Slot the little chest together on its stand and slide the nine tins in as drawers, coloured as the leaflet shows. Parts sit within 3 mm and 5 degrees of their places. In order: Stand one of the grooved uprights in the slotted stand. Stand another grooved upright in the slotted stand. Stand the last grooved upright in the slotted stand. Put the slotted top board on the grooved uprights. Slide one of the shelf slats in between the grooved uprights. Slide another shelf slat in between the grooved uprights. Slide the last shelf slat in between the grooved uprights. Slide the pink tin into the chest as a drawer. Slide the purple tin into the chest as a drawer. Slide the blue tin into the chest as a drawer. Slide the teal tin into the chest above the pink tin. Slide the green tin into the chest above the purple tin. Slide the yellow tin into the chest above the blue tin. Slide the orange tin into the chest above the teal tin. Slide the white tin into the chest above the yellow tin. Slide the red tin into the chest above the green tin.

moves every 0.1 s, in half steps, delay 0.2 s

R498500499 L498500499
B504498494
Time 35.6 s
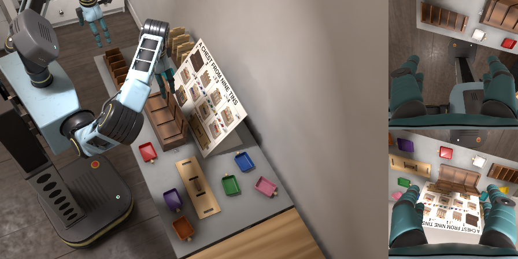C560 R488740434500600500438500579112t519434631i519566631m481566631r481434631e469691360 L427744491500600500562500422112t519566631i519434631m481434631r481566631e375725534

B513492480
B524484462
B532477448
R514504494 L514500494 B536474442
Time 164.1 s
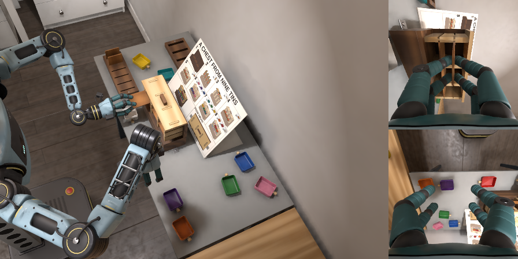C560 R484768362500600500459500591060t519462631i519538631m481538631r481462631e448738299 L460805455591503541503400501000t519507630i519493630m481493630r481506631e381762490

hold
hold
hold
hold
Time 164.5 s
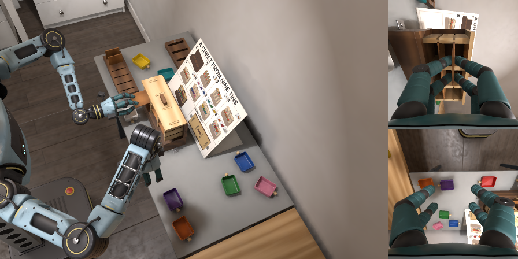C560 R484768362500600500459500591060t519462631i519538631m481538631r481462631e448738299 L462805456591503541503400501000t519507630i519493630m481493630r481506631e381762490

L504500504
L513500507
L527500515500498500500
L536498518
L544498523500498500500
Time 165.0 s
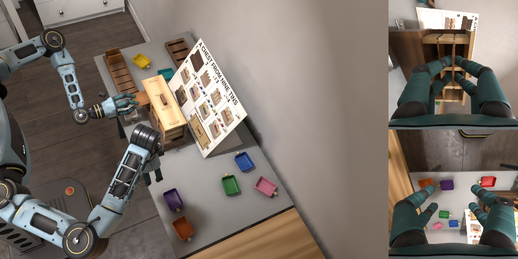C560 R484768362500600500459500591060t519462631i519538631m481538631r481462631e448738299 L463805457591503541503400501000t519507630i519493630m481493630r481506631e381762490

L546500523500498498500
L542500521
L538500518
L531498515
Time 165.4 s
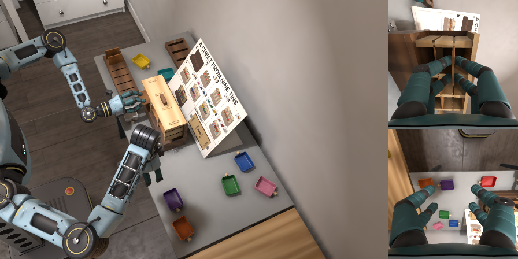C560 R484768362500600500459500591060t519462631i519538631m481538631r481462631e448738299 L469805460591503542503400501000t519507630i519493630m481493630r481506631e382762489

L523498512
L515498510500500498500
L509500507e507496495
hold
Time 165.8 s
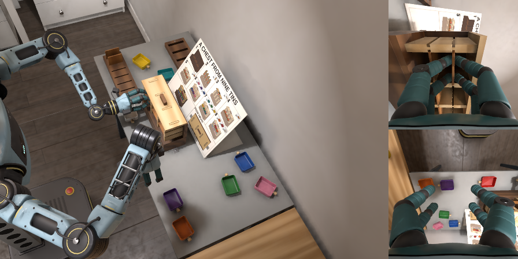C560 R484768362500600500459500591060t519462631i519538631m481538631r481462631e448738299 L476805463590502543502400501000t519507630i519493630m481493630r481506631e384762488

hold
hold
Lt500485493i500526484m500527483r500472482
Lt500495498i500510496m500510495r500490495
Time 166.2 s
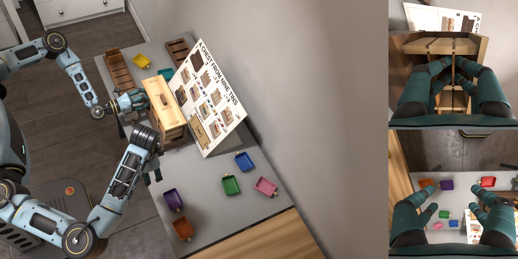C560 R484768362500600500459500591060t519462631i519538631m481538631r481462631e448738299 L477805463591501542501400501000t519507630i519493630m481493630r481506631e384762487

Lt500501500i500499500m500499500r500501500
Lt500503500i500497500m500497500r500503500
Lt500503500i500496500m500496500r500503500
hold
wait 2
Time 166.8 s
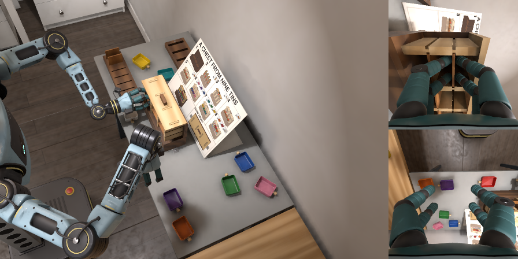C560 R484768362500600500459500591060t519462631i519538631m481538631r481462631e448738299 L478805464590501543501400501004t519510630i519490631m481490631r481510631e385762487

hold
L490498497
L481498492t500504500i500496500m500496500r500506500
L467498486t500505500i500495500
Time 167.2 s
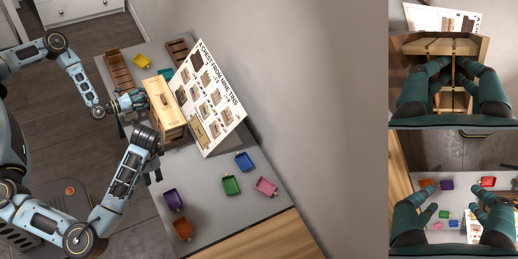C560 R484768362500600500459500591060t519462631i519538631m481538631r481462631e448738299 L478805464590501543501400501006t519511630i519488631m481488631r481511631e385762487

L458498483m500496501r500505500
L457500487498498502500t500503501m500497500
L462500498494494503500
L460502520481486506500i500499500m500499500
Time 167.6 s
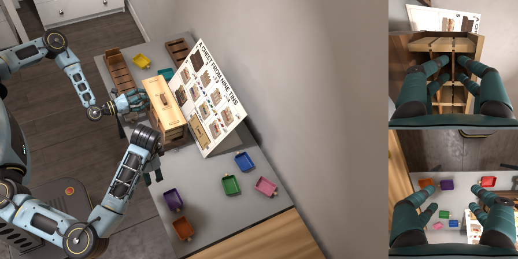C560 R484768362500600500459500591060t519462631i519538631m481538631r481462631e448738299 L473805462590501543501400501015t519515630i519484631m481485631r481516631e383762488

L454504539469476511500
L447506561456466515500
L446506575448458519500e454488535
L445506583443456522500e448482537
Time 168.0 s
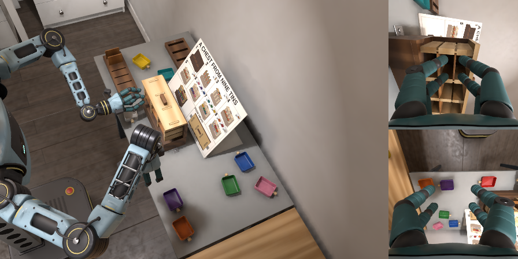C560 R484768362500600500459500591060t519462631i519538631m481538631r481462631e448738299 L467805463588507547504400507018t519517631i519483631m481483631r481517631e380762491

L446506587441454522500e444480536
L448506589441454524500e440476536
L450502591439454524500
L454498594439454524500
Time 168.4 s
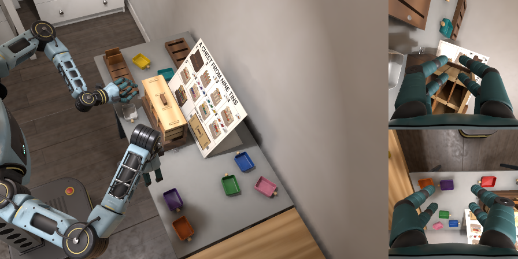C560 R484768362500600500459500591060t519462631i519538631m481538631r481462631e448738299 L457807477571535561509410542018t519517631i519483631m481483631r481517631e371760497

L456496596441452524500
L457494598441454522500
L457494598441454522500
L459496598441454522500
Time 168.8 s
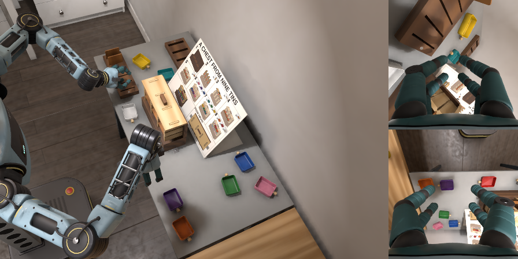C560 R484768362500600500459500591060t519462631i519538631m481538631r481462631e448739299 L448809493548565559503432573018t519517631i519483631m481483631r481517631e360756502

L462500596441454522500
L464504597441454522500
L466508595441456522500
L469510587448460521500
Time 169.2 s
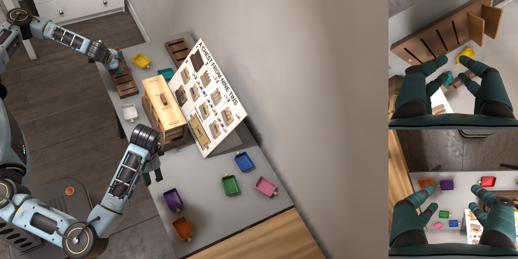C560 R484768362500600500459500591060t519462631i519538631m481538631r481462631e448739299 L441809508527585545490456589018t519517631i519483631m481483631r481517631e353753504

L474512576454466517500
L479508560464474512500
L485506545475480509500
L489504529483486506500
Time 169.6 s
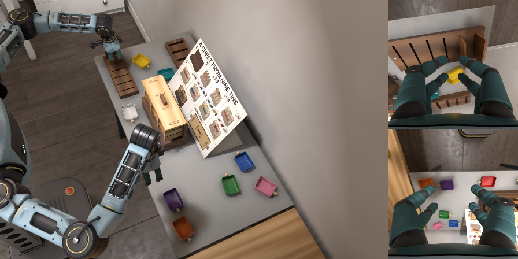C560 R484768362500600500459500591060t519462631i519538631m481538631r481462631e448738299 L434811524506599514468488594018t519517631i519483631m481483631r481517631e355754504

L492502517491490505500
hold
L496500504
L498498502500500500500
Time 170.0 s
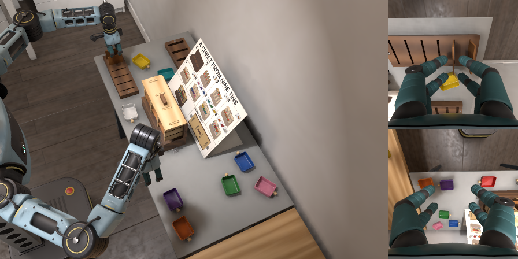C560 R484768362500600500459500591060t519462631i519538631m481538631r481462631e448738299 L432812530501600501459499591018t519517631i519483631m481483631r481517631e360754502

hold
hold
hold
L498508496
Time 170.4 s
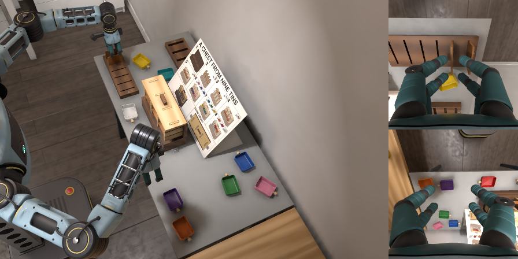C560 R484768362500600500459500591060t519462631i519538631m481538631r481462631e448738299 L432812531500600501458499591018t519517631i519483631m481483631r481517631e361754502

L498520496498500498500
L498534496
L498540496t500495500i500505500m500505500r500494500e506510497
L500534496e508506497
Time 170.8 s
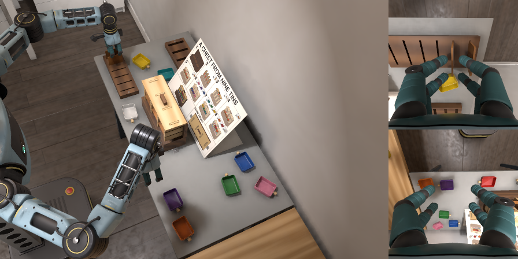C560 R484768362500600500459500591060t519462631i519538631m481538631r481462631e448738299 L432814531500600500458500591018t519517631i519483631m481483631r481517631e361755502

L498524496t500494500i500505500m500505500r500494500
Lt500494500i500505500m500505500r500494500
Lt500495500i500505500m500505500r500494500
Lt500494500i500505500m500505500r500494500
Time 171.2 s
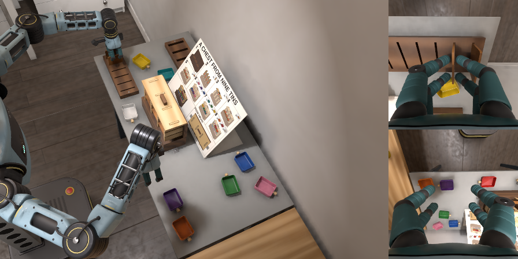C560 R484768362500600500459500591060t519462631i519538631m481538631r481462631e448739299 L432820531501600500458500591009t519512631i519487631m481487631r481512631e361756502

Lt500497500i500501500m500501500r500498500
Lt500491495i500514493m500514493r500485492
Lt500483489i500527483m500527483r500473482
L498496500t500477485i500535475m500535475r500466474
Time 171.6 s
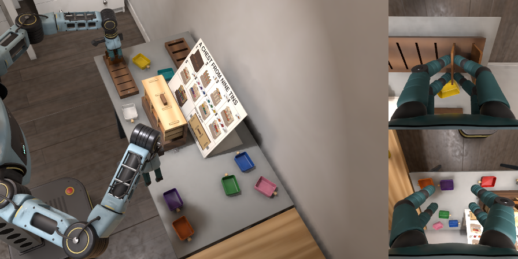C560 R484768362500600500459500591060t519462631i519538631m481538631r481462631e448739299 L432820530501600500458500591001t519507632i519490632m481490632r481508632e361756502

L498490500t500478486r500467475
L498480498t500479487
L498472498r500468476
L498460498
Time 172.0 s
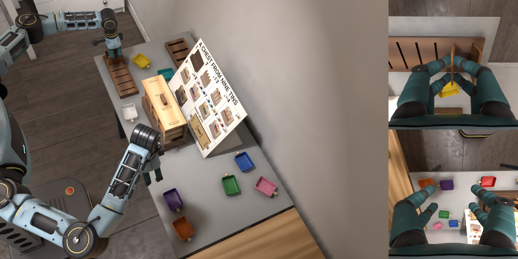C560 R484768362500600500459500591060t519462631i519538631m481538631r481462631e448739299 L432820531501600500458500591000t519505630i519492630m481492631r481505631e361756502

L498452500
L498454500
L498460498
L498476498
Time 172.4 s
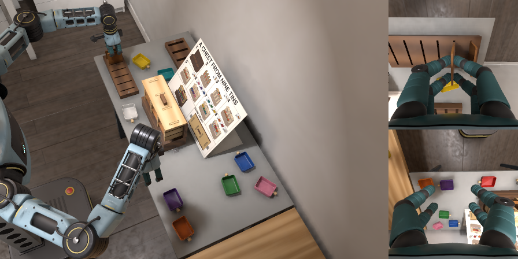C560 R484768362500600500459500591060t519462631i519538631m481538631r481462631e448739299 L432813531501600500458500591000t519505630i519492630m481492631r481505631e360754502

hold
hold
hold
hold
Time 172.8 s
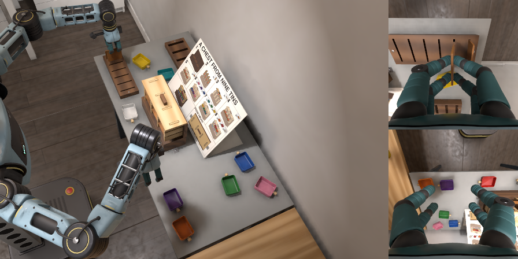C560 R484768362500600500459500591060t519462631i519538631m481538631r481462631e448739299 L432809531501600500458500591000t519505630i519492630m481492631r481505631e360753502

hold
L498496498
L498496496
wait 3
L500498484506506497500
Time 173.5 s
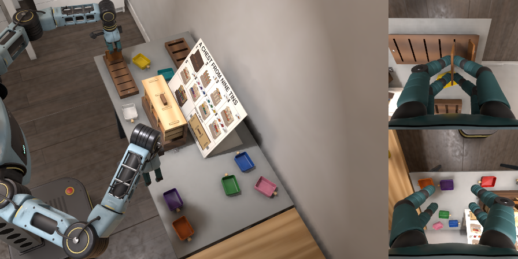C560 R484768362500600500459500591060t519462631i519538631m481538631r481462631e448739299 L432809530501600500458500591000t519505630i519492630m481492631r481505631e360753502

L502498466515512494500
L505496434528524487500
L508496406538532480500
L510496384547540475500
L511496375551544473500e467498507
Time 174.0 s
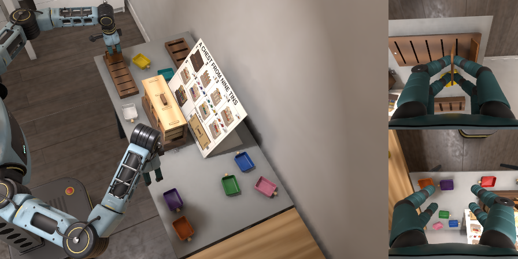C560 R484768362500600500459500591060t519462631i519538631m481538631r481462631e448739299 L433809526504600508464494593000t519505630i519492630m481492631r481505631e356753504

L512496369553548474500e486500502
L512496369555548474500e506504499
L512498369555548472500e521512496
L512498371553548472500
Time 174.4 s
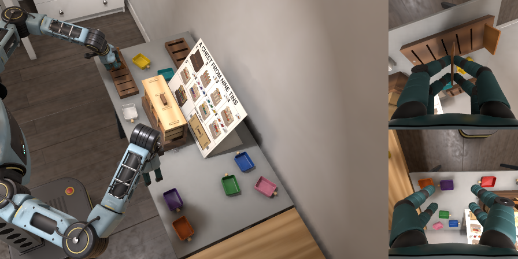C560 R484768362500600500459500591060t519462631i519538631m481538631r481462631e448738299 L436808507523591534485469594000t519505630i519492630m481492631r481505631e349753505

L512498371553548472500
L514498373553548472500
L514496373555546472500
L515496375555546472500t500480488m500534475e586530463
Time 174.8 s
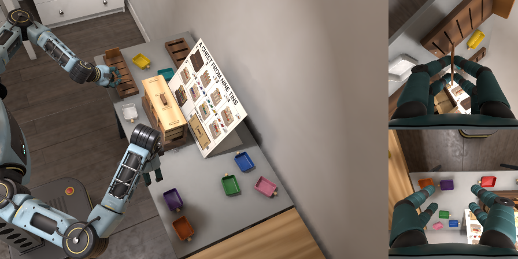C560 R484768362500600500459500591060t519462631i519538631m481538631r481462631e448738299 L439808488545574550501444583000t519505630i519492630m481492630r481505631e354755504

L525498380555546472500e594528452
L534498385556548470500e593524444
L546500390556548470500
L553498397555546472500
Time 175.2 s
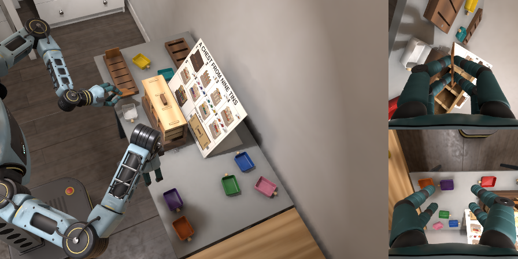C560 R484768362500600500459500591060t519462631i519538631m481538631r481462631e448738299 L444806464572544554510417554000t519505630i519492630m481492630r481505631e368761498

L554500411549540475500
L548498427543534478500
L536500446532528485500
L526498463523520488500
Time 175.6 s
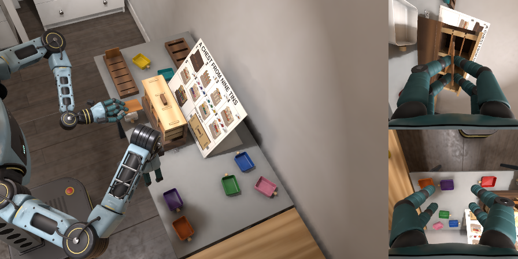C560 R484768362500600500459500591060t519462631i519538631m481538631r481462631e448739299 L452806448588518544507404526000t519505630i519492630m481492630r481505631e383764488

L516498478515514494500
L509498487509508495500
L505498492504504498500
hold
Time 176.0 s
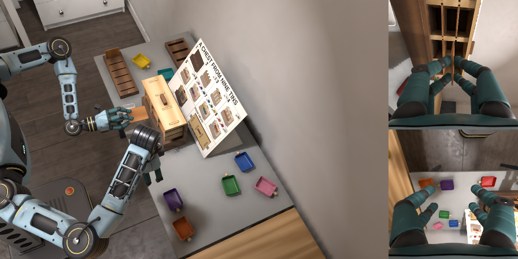C560 R484768362500600500459500591060t519462631i519538631m481538631r481462631e448739299 L459805438595502531500400506000t519505630i519492630m481492630r481505631e388764483

hold
L498500502
hold
hold
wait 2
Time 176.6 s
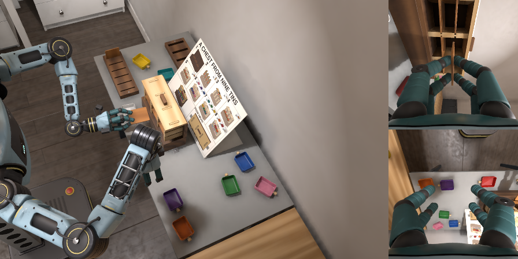C560 R484768362500600500459500591060t519462631i519538631m481538631r481462631e448739299 L460805437596501529500400504000t519505630i519492630m481492630r481505631e388764483

L498498504
hold
hold
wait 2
L498500502500498500500
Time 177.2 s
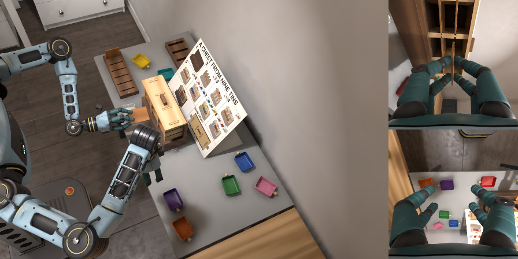C560 R484768362500600500459500591060t519462631i519538631m481538631r481462631e448739299 L460805437596501529500400504000t519505630i519492630m481492630r481505631e388764483

L498500502500496500500
L498500502500494500500
L496498500500492500500
L496498500502490498500
L496498500502488498500e512504485
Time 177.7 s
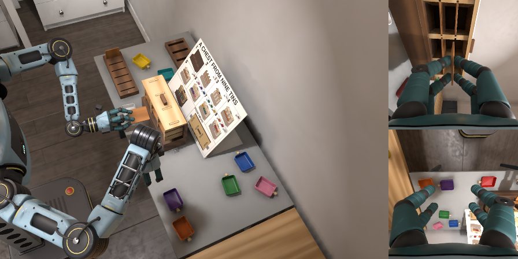C560 R484768362500600500459500591060t519462631i519538631m481538631r481462631e448739299 L460806437595501531500400504000t519505630i519492630m481492630r481505631e388765482

L498498502500488500500
L498498502500488500500
L498498502500488500500
L498498500500490500500
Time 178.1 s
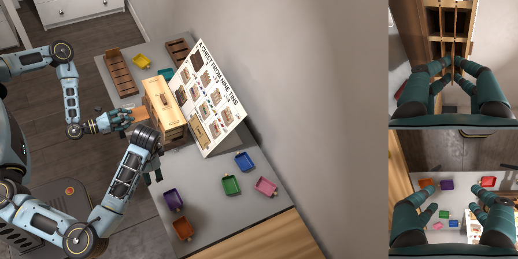C560 R484768362500600500459500591060t519462631i519538631m481538631r481462631e448738299 L460805438593501538499400504000t519505630i519492630m481492630r481505631e390766480

L498498502500490500500t500481489i500534475m500534474
L498500502500490500500
L498500502500488500500
L498498502500488498500
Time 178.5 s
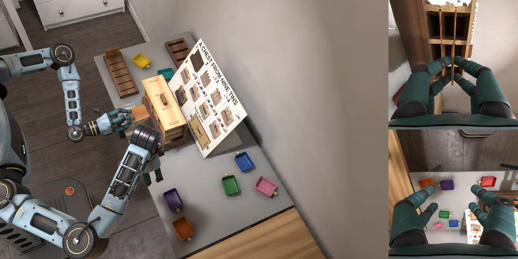C560 R484768362500600500459500591060t519462631i519538631m481538631r481462631e448738299 L460805438590501543499400503000t519506630i519492630m481492630r481506631e391767478

L498498502502488498500
L496498502502488500500
L496498500500490500500
L496498502500490500500
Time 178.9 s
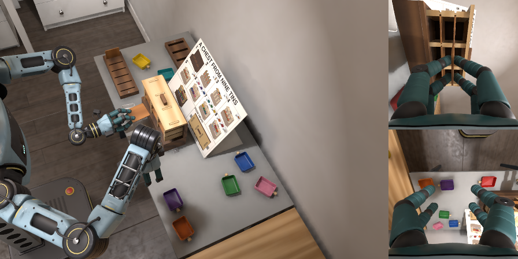C560 R484768362500600500459500591060t519462631i519538631m481538631r481462631e448738299 L460805438587500549499400503000t519506630i519492630m481492630r481506631e392769476

L498498502500490500500
L498498502500490500500
L500498502500490500500
L504498504
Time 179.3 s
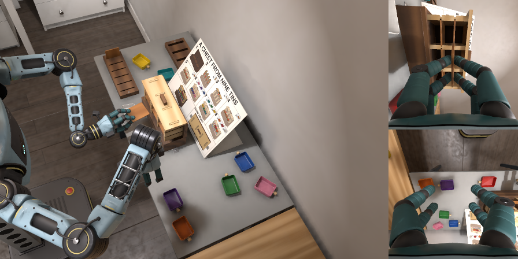C560 R484768362500600500459500591060t519462631i519538631m481538631r481462631e448738299 L459805438584500555499400502000t519506630i519492630m481492630r481506631e393770474

L506498505
L508500505
L509500507
L509500507
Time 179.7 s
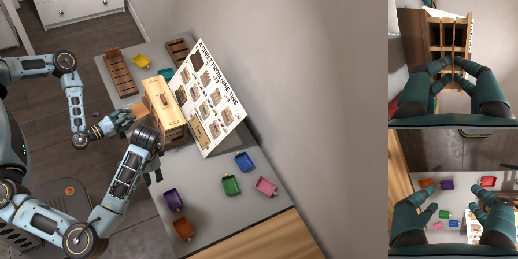C560 R484768362500600500459500591060t519462631i519538631m481538631r481462631e448738299 L460805439582501558499400502000t519506630i519492630m481492630r481506631e394771472

L509498507
L508498505
L506498505
hold
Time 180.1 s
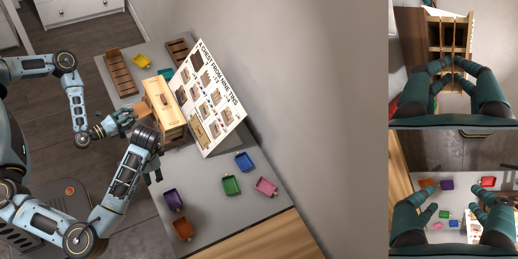C560 R484768362500600500459500591060t519462631i519538631m481538631r481462631e448738299 L462805440582500558499400502000t519506630i519492630m481492630r481506631e394771472

hold
hold
L494498499
L490500497
L485500494
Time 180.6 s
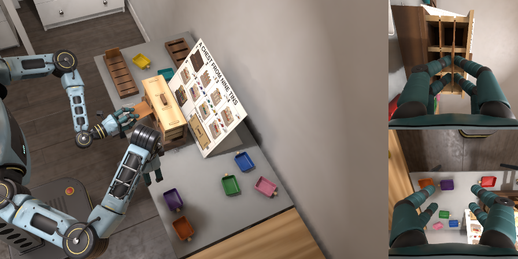C560 R484768362500600500459500591060t519462631i519538631m481538631r481462631e448738299 L463805440582501558499400502000t519506630i519492630m481492630r481506631e394771472

L481500494
L477498491
L477500491
L479500494
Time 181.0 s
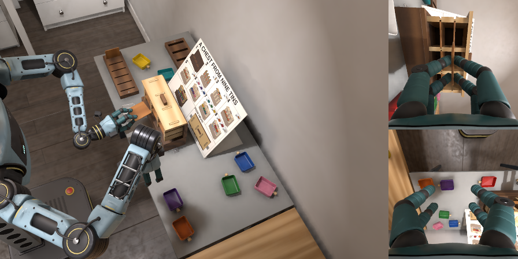C560 R484768362500600500459500591060t519462631i519538631m481538631r481462631e448738299 L461805439582501558499400502000t519506630i519492630m481492630r481506631e394771472

L485500494
hold
hold
hold
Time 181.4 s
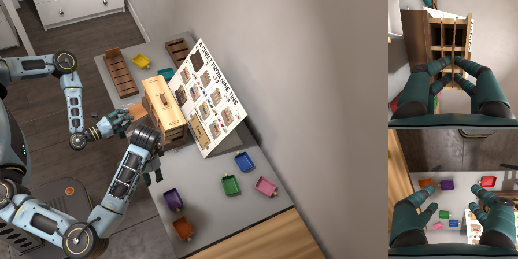C560 R484768362500600500459500591060t519462631i519538631m481538631r481462631e448738299 L458805438582501558499400502000t519506630i519492630m481492630r481506631e394772472

L500498502
L502498502500502500500
L506498503502506500500
L510498503502510500500
L512498501502512500500
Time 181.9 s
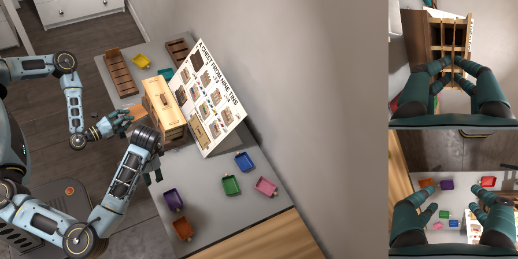C560 R484768362500600500459500591060t519462631i519538631m481538631r481462631e448738299 L458805438582501557499400502000t519506630i519492630m481492630r481506631e394772472

L512496501500512500500
L512496501500510502500
L512496501500510502500
L512498503502510502500
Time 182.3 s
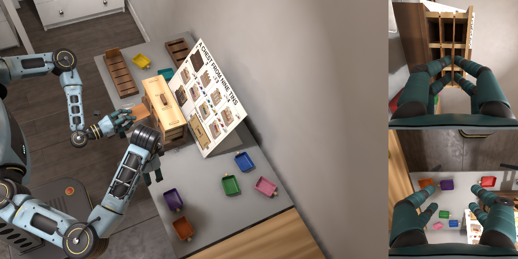C560 R484768362500600500459500591060t519462631i519538631m481538631r481462631e448738299 L461805438586500552499400501000t519506630i519492630m481492630r481506631e393770474

L512498503502512500500
L512498503502512500500
L512498501500512502500
L512498501500510502500
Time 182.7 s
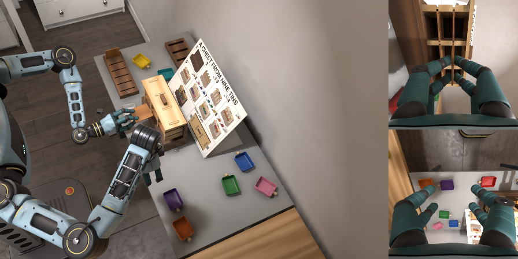C560 R484768362500600500459500591060t519462631i519538631m481538631r481462631e448738299 L463805438589501547500400501000t519506630i519492630m481492630r481506631e393768476

L512498503e502486504
L510498505
L510498505500502500500
L509498507
